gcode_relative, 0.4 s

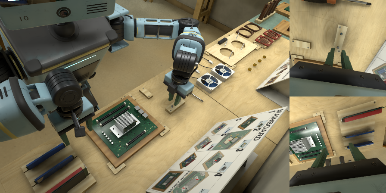R 416 -141 142, 0 0 -100, 1 -100 0, 70. L 474 259 65, 0 0 -100, 100 1 0, 21. Base. Camera 779 -249 721, -45 49 -75, 66 74 8

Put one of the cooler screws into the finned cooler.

T1 G91 G1 X0.0 Y0.0 Z0.0 A0.0 B0.0 C0.5 S69.5
T2 G91 G1 X0.6 Y1.1 Z-21.8 A-0.1 B0.5 C0.0 S18.2
